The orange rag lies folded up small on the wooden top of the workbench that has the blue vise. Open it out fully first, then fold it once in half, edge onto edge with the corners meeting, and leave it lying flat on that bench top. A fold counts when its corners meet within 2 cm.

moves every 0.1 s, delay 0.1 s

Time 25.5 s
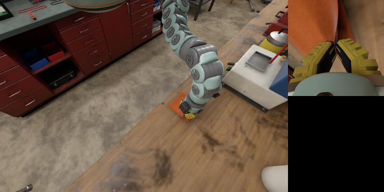C558 R551617303500600500549500413000e538562342

hold
hold
hold
hold
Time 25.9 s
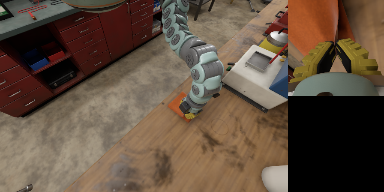C558 R551617303500600500549500413001e538562342

hold
hold
hold
hold
hold
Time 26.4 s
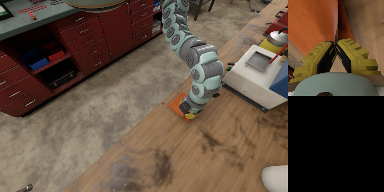C558 R551617303500600500549500413001e538562342

hold
hold
hold
hold
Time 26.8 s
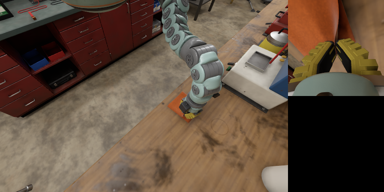C558 R551617303500600500549500413001e538562342

hold
hold
hold
hold
hold
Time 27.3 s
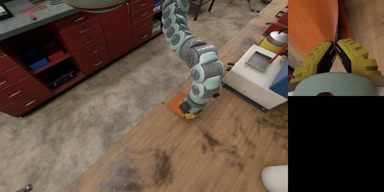C558 R551617303500600500549500413001e538562342

hold
hold
hold
hold
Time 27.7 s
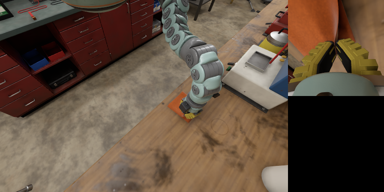C558 R551617303500600500549500413001e538562342

hold
hold
hold
hold
hold
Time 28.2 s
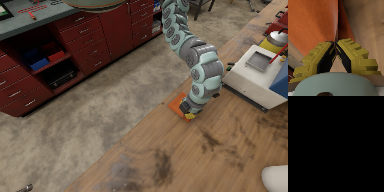C558 R551617303500600500549500413001e538562342

hold
hold
hold
hold
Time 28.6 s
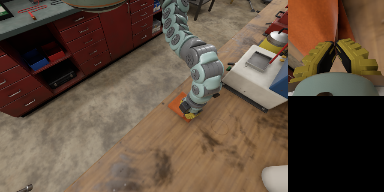C558 R551617303500600500549500413001e538562342

hold
hold
hold
hold
hold
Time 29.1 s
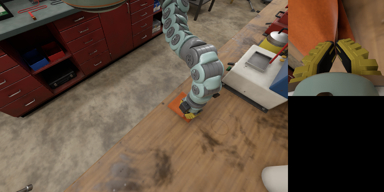C558 R551617303500600500549500413001e538562342

hold
hold
hold
hold
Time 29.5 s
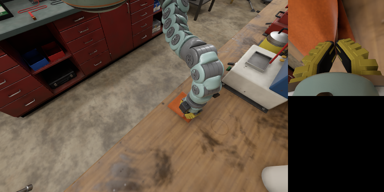C558 R551617303500600500549500413001e538562342

hold
hold
hold
hold
hold
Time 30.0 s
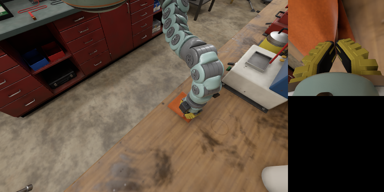C558 R551617303500600500549500413001e538562342

hold
hold
hold
R501499509500505500500
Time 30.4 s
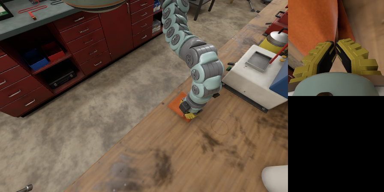C558 R551617303500600500549500413001e538562342

R502498518499511500500
R502498526500516500500
R504498530501518500500
R505499531501518500500
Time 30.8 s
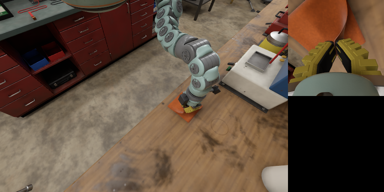C558 R552616311500600499534499406001e532564345

R505499530501517500500
R505499526501517500500
R504499521501518500500
R505499518501519500500
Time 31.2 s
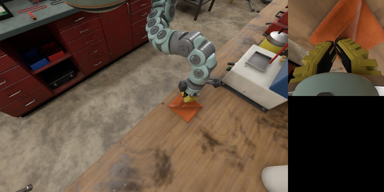C558 R554615322500600499510499400001e524565350

R506499517501519500500
R508500516501519500500
R508500515500519500500
R510500514500519500500
